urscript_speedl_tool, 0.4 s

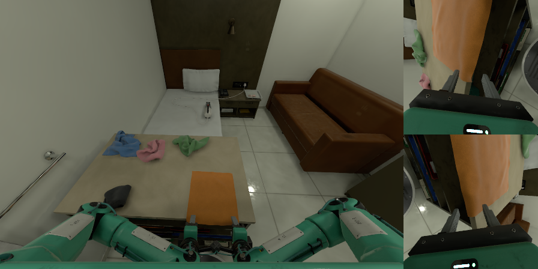R 141 704 167, 3 71 70, 3 -70 71, 56. L -40 701 173, 2 71 70, -3 70 -71, 56. Base. Head 0 42. Camera 1520, 0 67 74, 100 0 0

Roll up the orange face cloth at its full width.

speedl(in_tool([-0.002, 0.007, 0.058, 0.00, 0.00, 0.00]), a=5) # right
rq_move(117) # right
speedl(in_tool([0.001, -0.010, 0.064, 0.00, 0.00, 0.00]), a=5) # left
rq_move(118) # left
set_base([0.000, 0.000, 0.000])
set_head([0.00, 0.00])
